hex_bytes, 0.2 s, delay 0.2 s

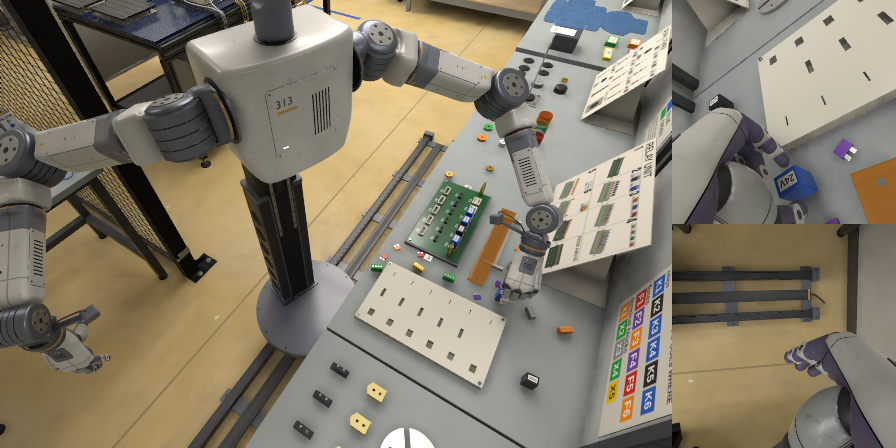R -572 809 330, -21 71 67, 22 71 -68, 96, tips 15 -12 123, 21 106 124, 4 106 125, -13 107 122, -28 104 102. L 429 868 465, 0 100 0, 40 0 92, 21, tips 15 -22 124, 15 -72 126, 6 -43 74, -10 -40 66, -22 -39 60. Base. Camera 910, -1 78 63, 100 2 0

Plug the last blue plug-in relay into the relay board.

800800800800800800000800800800800800800800800800800800800800800800800800800800800800CCB8057E8806801821800800800800800800800800800800800800800
